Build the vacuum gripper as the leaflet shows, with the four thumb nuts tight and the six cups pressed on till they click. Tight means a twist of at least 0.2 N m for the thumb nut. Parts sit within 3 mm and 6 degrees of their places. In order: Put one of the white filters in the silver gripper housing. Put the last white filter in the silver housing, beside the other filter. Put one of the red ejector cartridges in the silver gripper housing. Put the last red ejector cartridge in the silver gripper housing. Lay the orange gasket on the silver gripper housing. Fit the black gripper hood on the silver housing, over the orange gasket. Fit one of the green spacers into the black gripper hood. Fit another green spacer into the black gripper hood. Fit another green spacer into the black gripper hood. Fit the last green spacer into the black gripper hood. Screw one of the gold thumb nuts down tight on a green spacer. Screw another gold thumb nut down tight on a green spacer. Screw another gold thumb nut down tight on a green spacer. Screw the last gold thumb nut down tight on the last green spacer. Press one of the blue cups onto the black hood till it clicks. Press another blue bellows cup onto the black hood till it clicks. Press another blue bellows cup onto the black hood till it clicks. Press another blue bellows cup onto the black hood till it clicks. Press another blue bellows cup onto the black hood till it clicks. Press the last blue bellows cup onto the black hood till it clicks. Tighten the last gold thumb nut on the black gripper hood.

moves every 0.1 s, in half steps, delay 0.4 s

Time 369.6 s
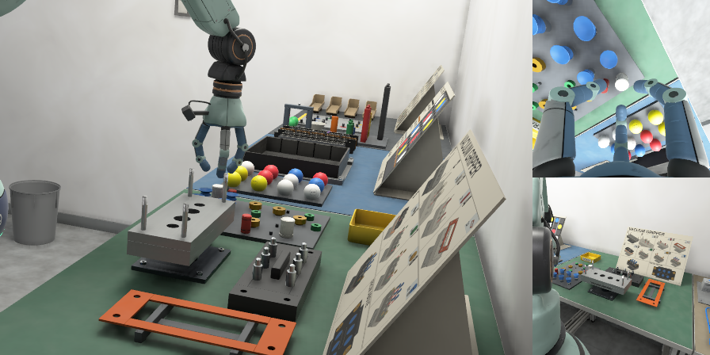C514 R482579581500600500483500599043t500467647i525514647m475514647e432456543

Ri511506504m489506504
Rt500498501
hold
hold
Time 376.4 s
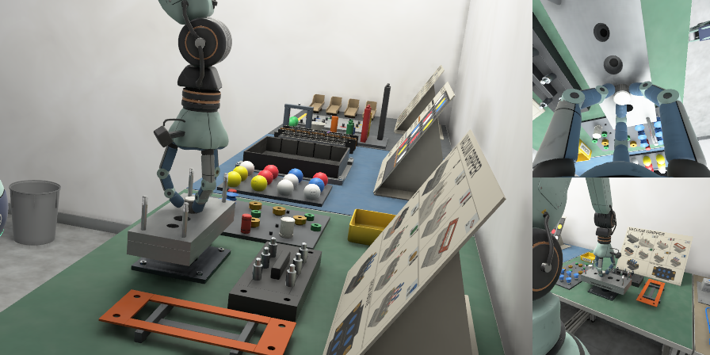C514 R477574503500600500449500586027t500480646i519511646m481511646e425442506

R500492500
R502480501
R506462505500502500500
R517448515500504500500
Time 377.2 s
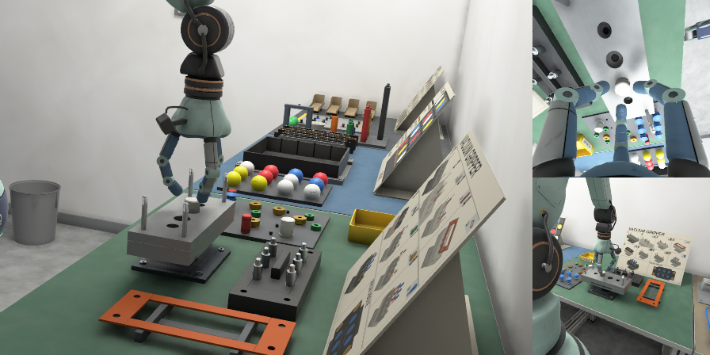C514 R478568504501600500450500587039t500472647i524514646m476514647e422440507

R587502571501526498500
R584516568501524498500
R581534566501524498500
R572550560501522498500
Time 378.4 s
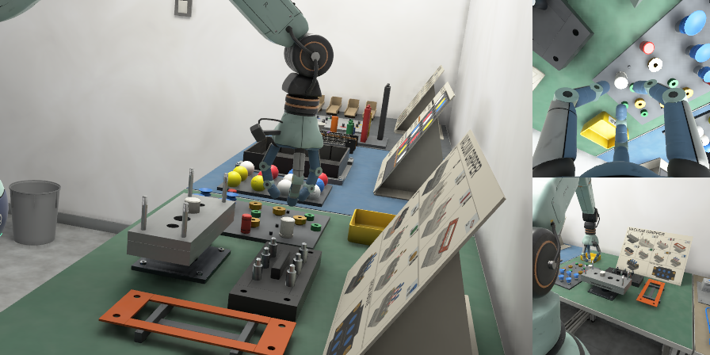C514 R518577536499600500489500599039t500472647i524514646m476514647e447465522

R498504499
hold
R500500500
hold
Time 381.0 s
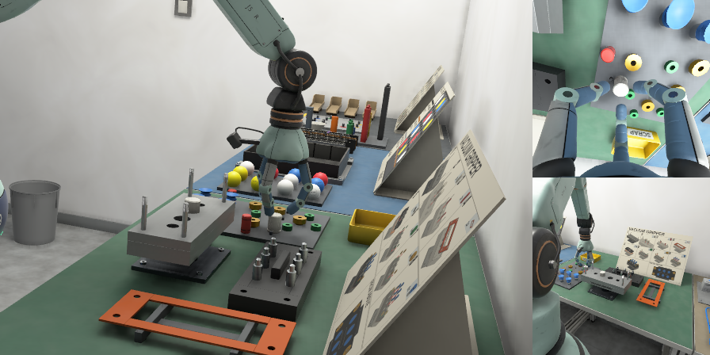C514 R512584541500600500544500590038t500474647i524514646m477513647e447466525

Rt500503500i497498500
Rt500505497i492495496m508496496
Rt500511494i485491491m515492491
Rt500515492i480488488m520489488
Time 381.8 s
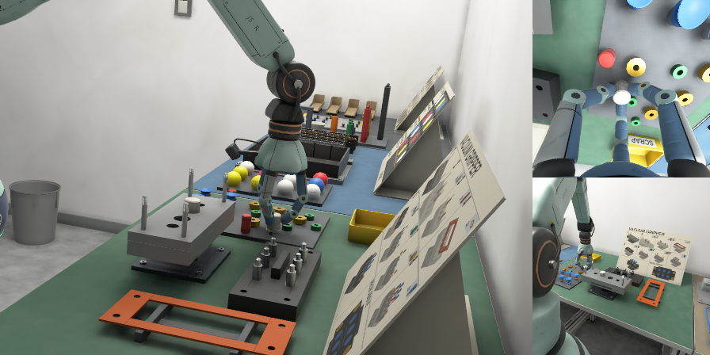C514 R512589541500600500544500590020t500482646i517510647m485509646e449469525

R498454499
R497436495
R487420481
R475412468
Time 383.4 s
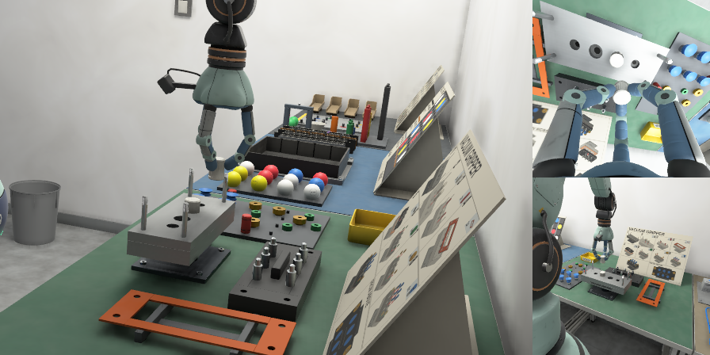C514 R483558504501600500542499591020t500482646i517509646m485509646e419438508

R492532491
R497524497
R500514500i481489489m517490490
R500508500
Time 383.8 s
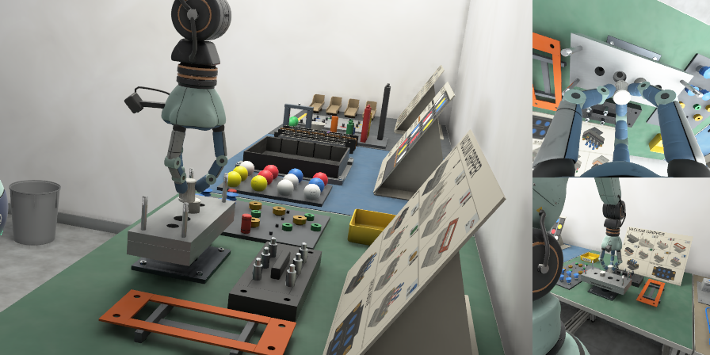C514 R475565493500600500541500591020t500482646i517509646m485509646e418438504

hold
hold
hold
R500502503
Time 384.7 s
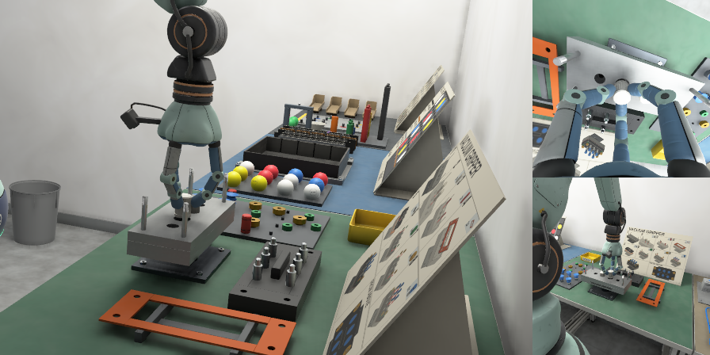C514 R474570492500600500542500591020t500482646i517509646m485508646e421440503

R500510500
R500510500
R500510500
R500510500
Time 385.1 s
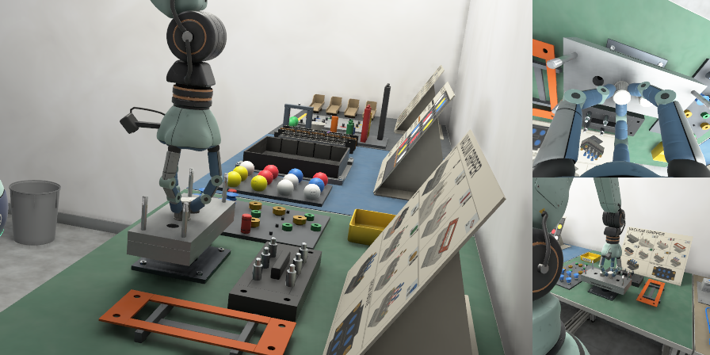C514 R474572492500600500542500591020t500482646i517509646m485508646e422441503

R500506500
R500502500
hold
hold
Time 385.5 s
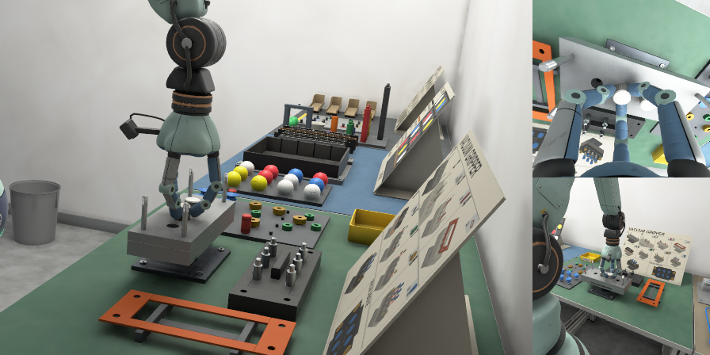C514 R474574492500600500542500591020t500482646i517509646m485508646e424442502

R500500500t500509496i487492493m511493494
R500496500t500502499i497498499m503498499
Rt500498500i501501500m499501500
Rt500497500i503502500m497502500
Rt500494500i505503500m494504500
Rt500491500i507504500m491505500
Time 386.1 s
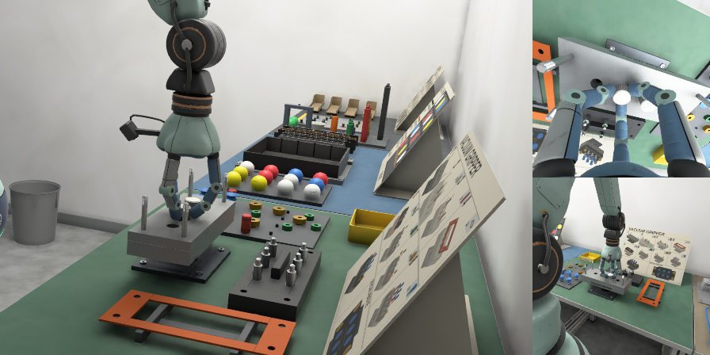C514 R474574492500600500542500591020t500482646i517509646m485508646e424442502

Rt500494500i505503500m494504500
hold
hold
R500498500
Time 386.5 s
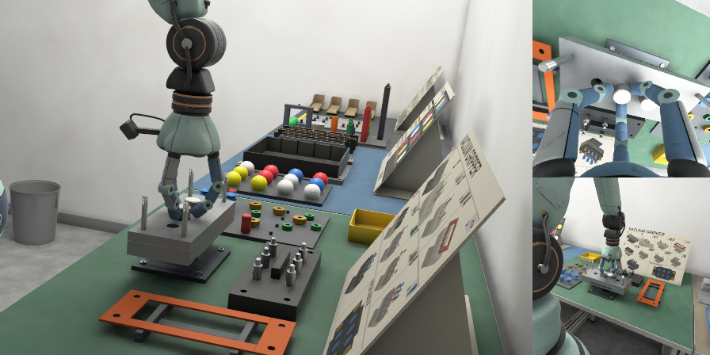C514 R474574492500600500542500591030t500477646i521512647m481511646e424442502

R500490500
R500478503500502500500t500504500i496498500m504498500
R505458510500508500500
R513442519500520500500t500500501i499499500m501499500
R526446544500550500500t500504499i493496498m506496498
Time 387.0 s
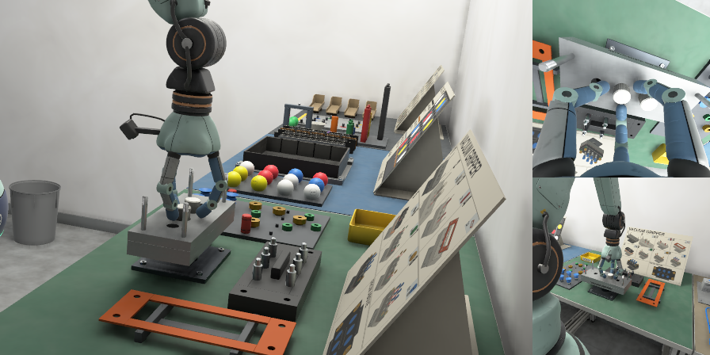C514 R474574492500600500542500591040t500472646i524514647m476514646e424442502

R538460568500576500500t500500501i499499500m500499500
R547474583500590500500t500506498i492496497m507496498
R550486589500596500500t500500501i502501501m499501501
R550500586500598500500i502501501
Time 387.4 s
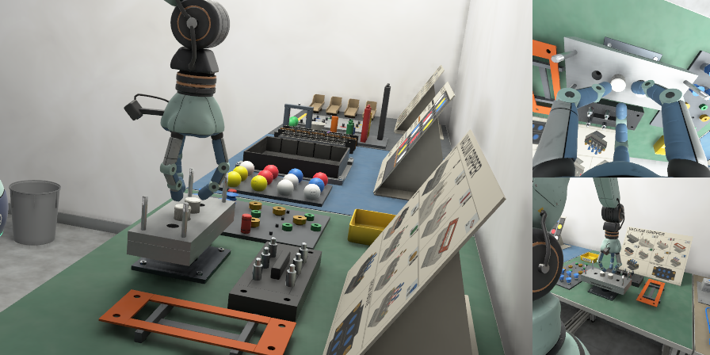C514 R475567494500600500546500589033t500476646i522513647m479513646e418438504

R548514585500594500500t500498501
R547532583501592498500
R543548578501586498500
R534562559501566498500
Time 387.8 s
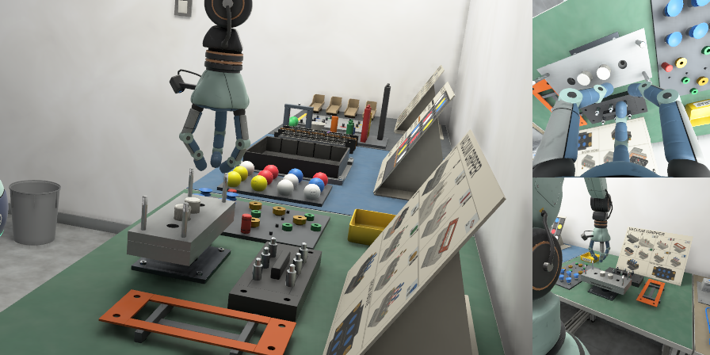C514 R484559509500600499587500548025t500478646i517510645m482510645e420439510

R524568540501546498500
R511562521501526498500
R503554508501512498500
R500540503
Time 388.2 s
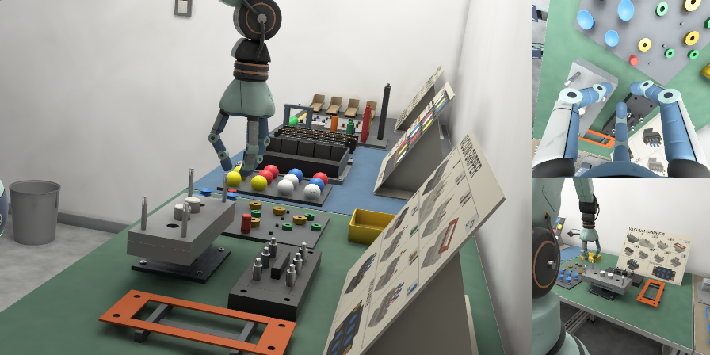C514 R495565530499600499596500473030t500477647i520511647m480512646e430447518

R500526500
R500516500
R500508500
hold
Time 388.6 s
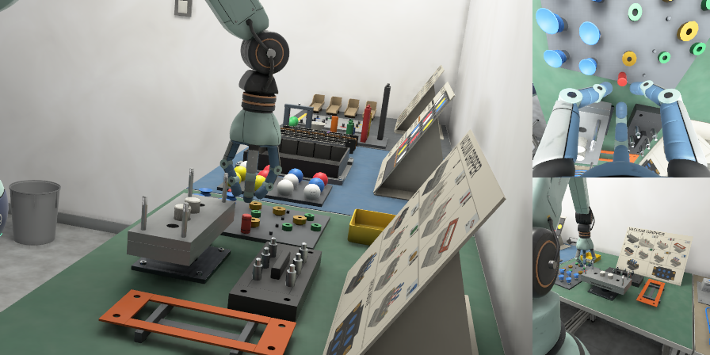C514 R499578536500600500587500451030t500477647i520511647m480512646e439455522

hold
R500510500
R503522500t500506500i496498500m504498500
R503526500
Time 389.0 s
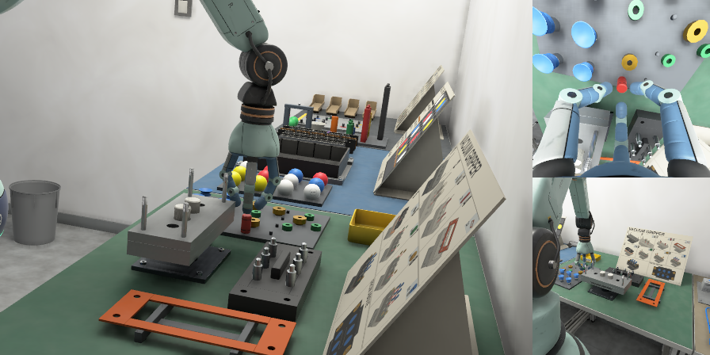C514 R499582536500600500587500451030t500477647i520511647m480512646e440457522

R500522500t500506500i495497500m504498500
R498518499t500506500i495497500m504497500
R500512500t500506500i495497500m504497500
R500506500t500506500i495497500m504497500
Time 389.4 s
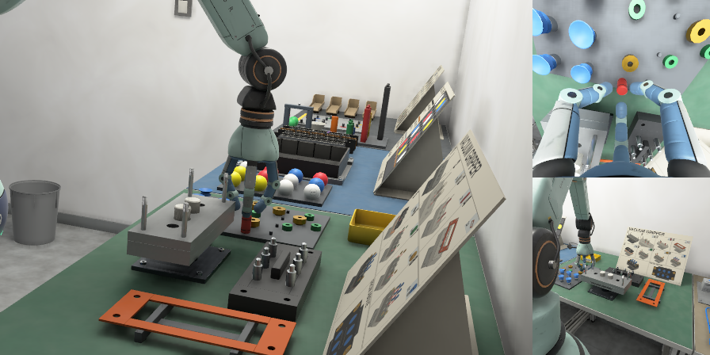C514 R499585536500600500587500451029t500478647i519511647m481511646e442458522

Rt500503498i496498498m503498498
R500502500t500508495i489494493m510494494
Rt500513492i483490488m517490489
Rt500515492i481489488m519490488
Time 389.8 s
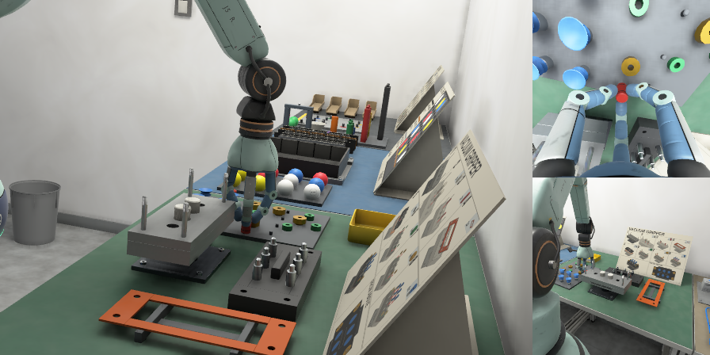C514 R499589536500600500587500451015t500486647i514508647m485508647e443461523

Ri482489489m519490489
R500498500
R500488500
R500472500
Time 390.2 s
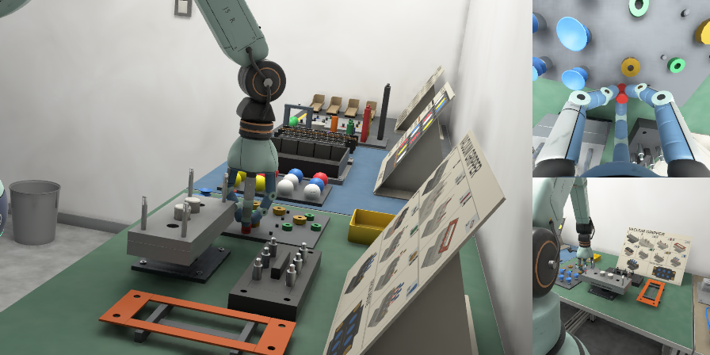C514 R499589536500600500587500451013t500487646i513507646m486508646e444461523

R498452499
R497434495
R492414485
R485402471
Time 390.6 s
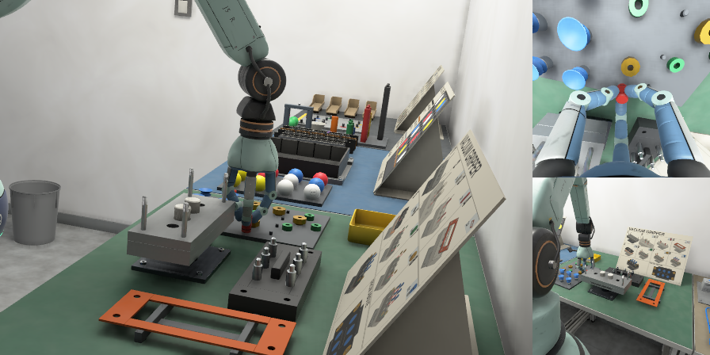C514 R499588536500600500587500451012t500488646i512507646m487507646e443460522

R476404452499502502500
R467414434499504502500
R458436418
R453458405502504501500
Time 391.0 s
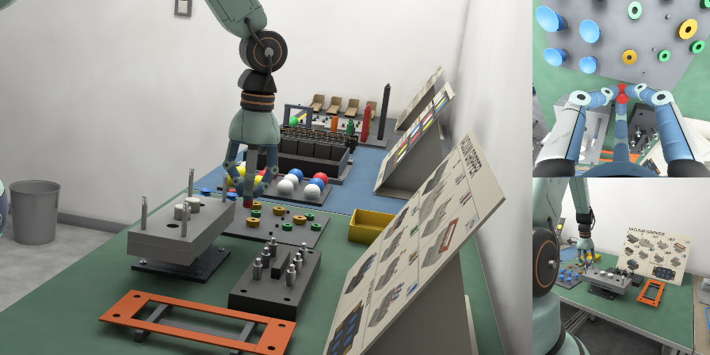C514 R498574534500600500587500451012t500488646i512507646m487507646e436452520

R448480399500506503500
R446500394499504502500
R449518400499504502500
R451530407499504502500
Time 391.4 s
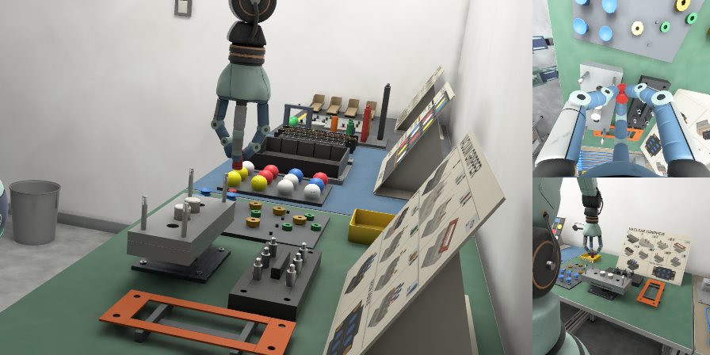C514 R491555521501600500586499450012t500488646i512507646m487507646e422440513

R459542422
R469546438497502500500
R480546459497502500500
R489542479
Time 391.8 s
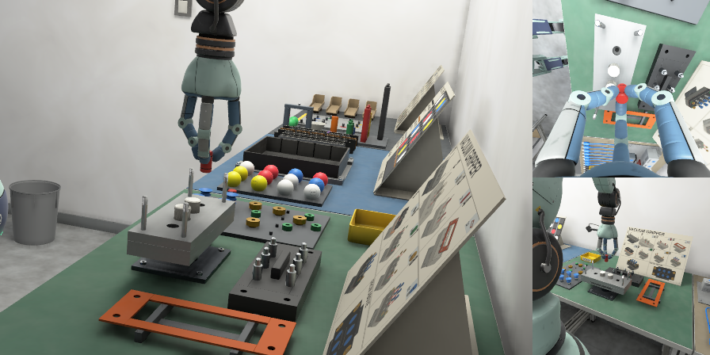C514 R479554498500600501585500447012t500488646i512507646m487507646e414435506

R495534490
R498524499
R500516500
R500508500t500513493i482490489m519491489
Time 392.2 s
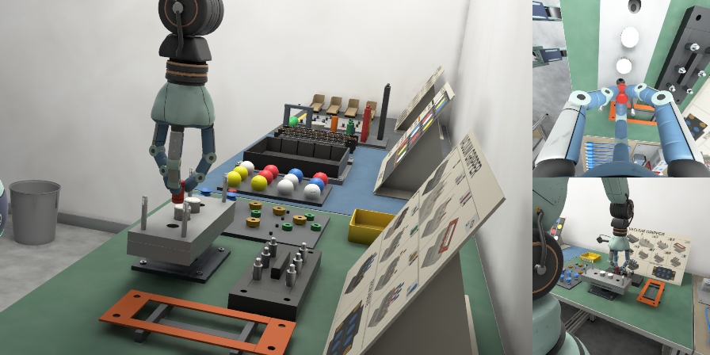C514 R472563484500600500584500445012t500488646i512507646m487507646e416437501

R500504500
hold
hold
hold
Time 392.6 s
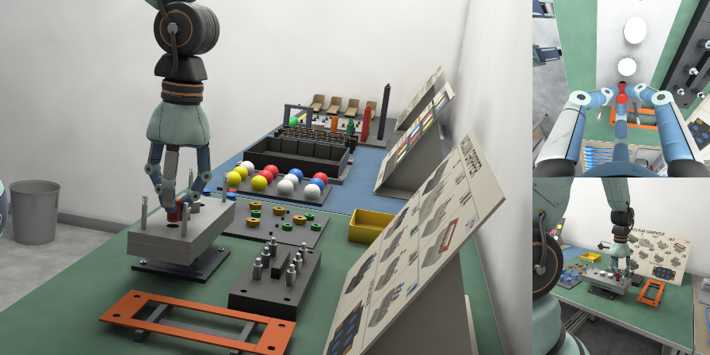C514 R472569483500600500584500445012t500488646i512507646m487507646e420439499

hold
R501502498
R501504498
R500508500
R500512500
R500512500
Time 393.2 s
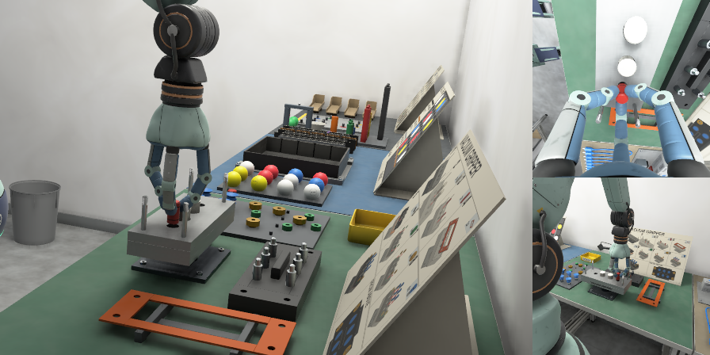C514 R472570483500600500584500445012t500488646i512507646m487508646e420439499

R500510500
R500510500
R500510500
R500508500
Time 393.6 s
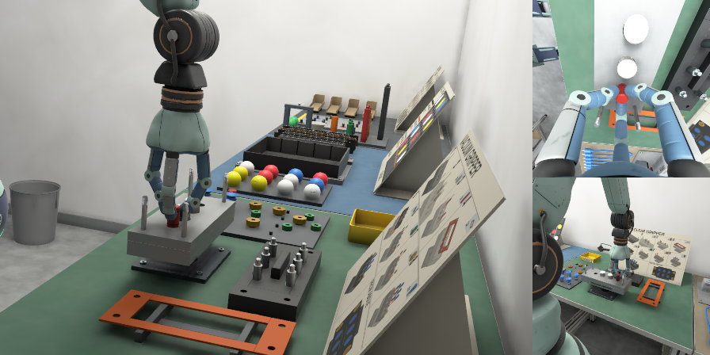C514 R472572483500600500584500445012t500488646i512507646m487508646e421440499

R500506500
hold
hold
R500498500t500511495i485492492m516493492
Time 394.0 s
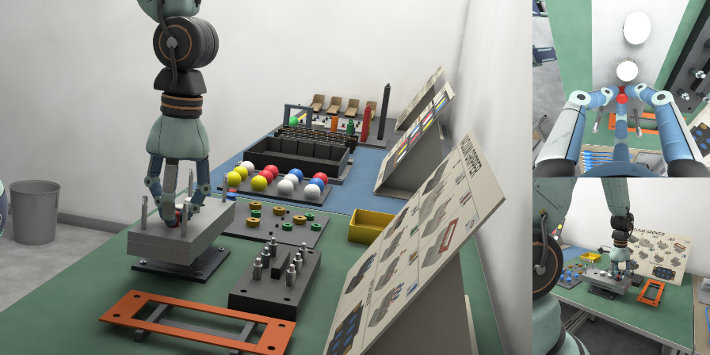C514 R472574483500600500584500445012t500488646i512507646m487508646e423441498

R500496500t500504498i494497497m506497497
Rt500499500i501500500m499500500
Rt500497500i502501500m498501500
Rt500495500i504502500m496502500
Rt500490500i507504500m493504500
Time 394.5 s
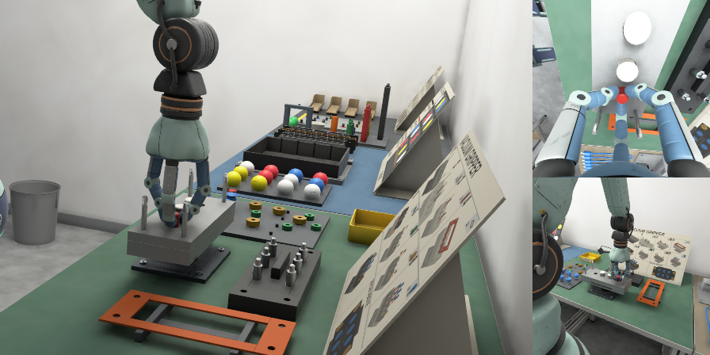C514 R472574483500600500584500445012t500488646i512507646m487508646e423442498

Rt500492500
Ri504502500m497502500
hold
R500498500
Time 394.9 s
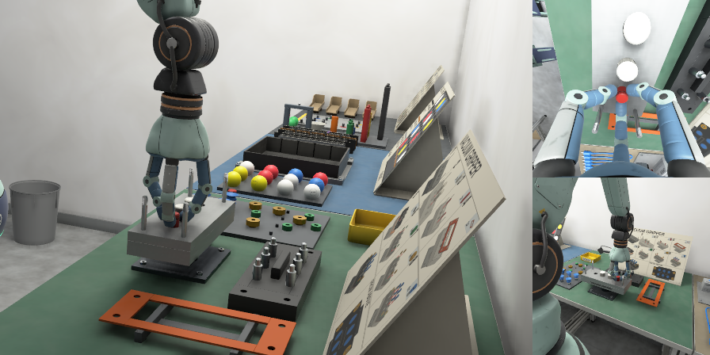C514 R472574483500600500584500445020t500483646i516509646m483509646e423441498

R500490500
R500478503
R502462510500498500500
R506448521500492500500
R509452553500478500500
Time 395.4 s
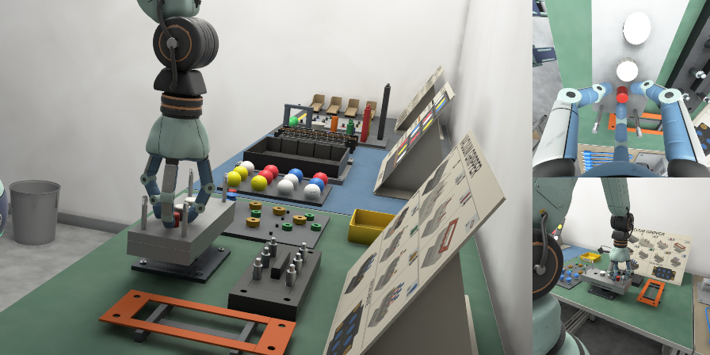C514 R472574483500600500584500445031t500477646i521512646m479512646e423441498

R516462588500466500500
R520476605502460501500
R523484610502456501500
R522492612502456501500
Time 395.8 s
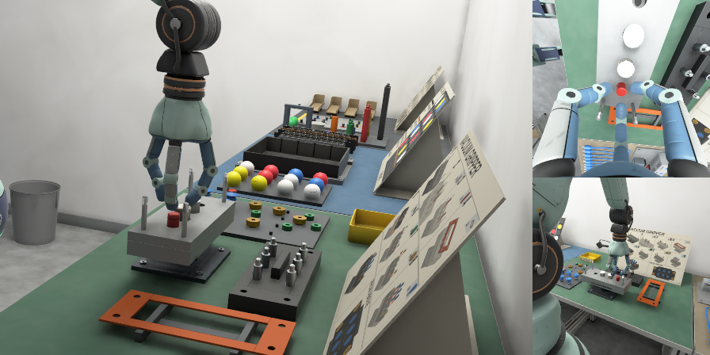C514 R472566485500600499585500447032t500477646i521512646m479512646e417438501

R520496611503456500500
R522500612503456500500
R522506612502456501500
R522510612501456498500
